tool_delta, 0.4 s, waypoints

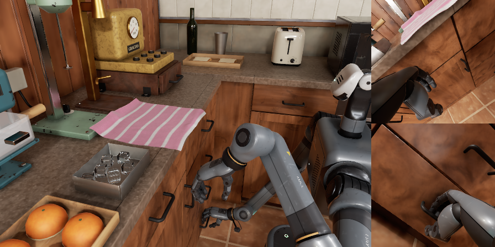R 109 1133 1063, -49 86 16, -82 -52 26, 28, tips 17 23 123, 26 69 124, 6 65 123, -15 70 121. L 77 519 594, 8 100 -3, 95 -8 -29, 42, tips 17 -18 124, 26 -76 124, 6 -76 125, -15 -76 121. Camera 1301, 0 44 90, 100 1 0

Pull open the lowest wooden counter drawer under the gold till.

R500502502502501499484t502516496i499493498m500499501r500496500 L500500500502501501499t500500500i500501500m500500499r499499500
